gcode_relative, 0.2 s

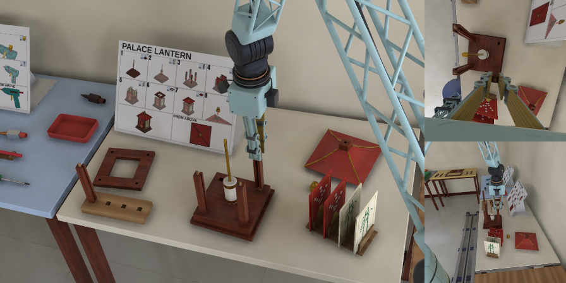R 536 -472 206, -1 1 -100, -7 -100 -1, 19. Base. Camera 166 568 1318, 31 -65 -70, -94 -34 -10

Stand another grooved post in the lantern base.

G91 G1 X-0.6 Y-0.7 Z-7.7 A0.0 B0.0 C0.0 S0.0
